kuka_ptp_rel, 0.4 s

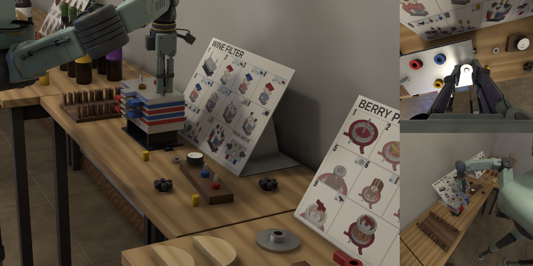R joints 45 111 -75 117 -64 93 61, 603 128 178, 0 0 -100, 25 -97 0, 23. Torso joints 592. Base. Camera 664 -1549 655, 2 94 -34, 100 -1 3

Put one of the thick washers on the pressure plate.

PTP_REL {A1 0.00, A2 -0.47, A3 -0.86, A4 0.61, A5 -0.80, A6 -0.70, A7 0.21}
GRIP(1.5)
